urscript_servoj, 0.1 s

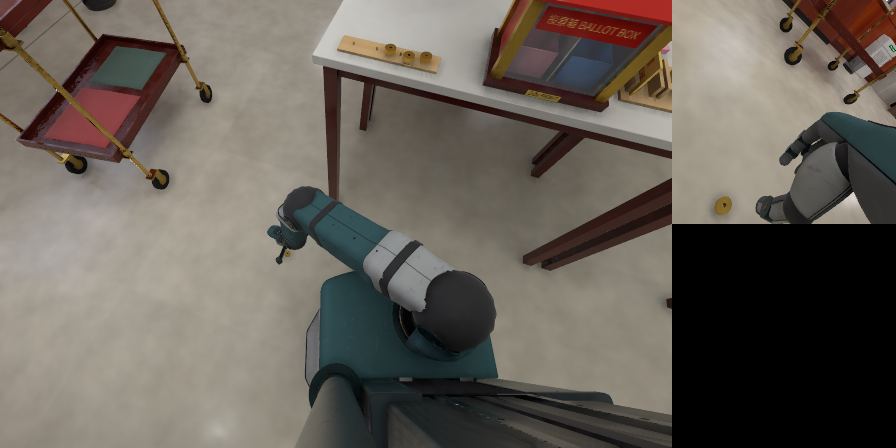R joints -47 102 68 -27 -2, 415 398 182, 1 -1 -100, 67 74 0, 27, tips 15 17 124, 15 76 125, 7 43 74. Torso joints 359. Base. Head 0 66. Camera -1 173 1287, 41 0 -91, 0 -100 0
servoj([-0.8168, 1.7843, 1.1867, -0.4710, -0.0290])
rq_move(182)
set_thumb([0.015, 0.017, 0.124])
set_index([0.015, 0.076, 0.125])
set_middle([0.007, 0.043, 0.074])
set_torso([0.359])
set_base([0.000, 0.000, 0.0000])
set_head([-0.0015, 1.1508])

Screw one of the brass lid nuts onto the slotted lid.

servoj([-0.8171, 1.7748, 1.1996, -0.4753, -0.0288])
rq_move(183)
set_thumb([0.016, 0.017, 0.124])
set_index([0.015, 0.075, 0.125])
set_middle([0.006, 0.044, 0.073])
set_torso([0.335])
